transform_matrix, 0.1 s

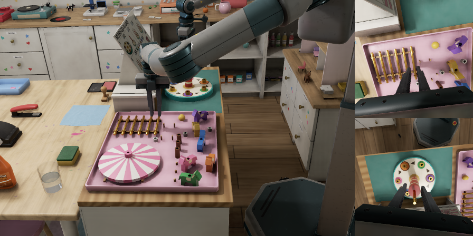R 658 -16 927, 0 0 -100, -27 96 0, 48. L 584 359 845, 0 0 -100, -88 -48 0, 19. Base. Camera -224 1376 1570, 49 -71 -50, -84 -54 -5
right matrix: -0.963 -0.271 0.002 0.658 -0.271 0.963 -0.001 -0.016 -0.001 -0.001 -1.000 0.927; gripper: 0.048
left matrix: 0.481 -0.877 0.003 0.584 -0.877 -0.481 -0.002 0.359 0.004 -0.002 -1.000 0.845; gripper: 0.019
base: 0.000 0.000 0.000

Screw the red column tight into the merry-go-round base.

right matrix: -0.904 -0.427 0.000 0.658 -0.427 0.904 -0.002 -0.015 0.000 -0.002 -1.000 0.927; gripper: 0.008
left matrix: 0.481 -0.877 0.003 0.584 -0.877 -0.481 -0.002 0.358 0.003 -0.001 -1.000 0.845
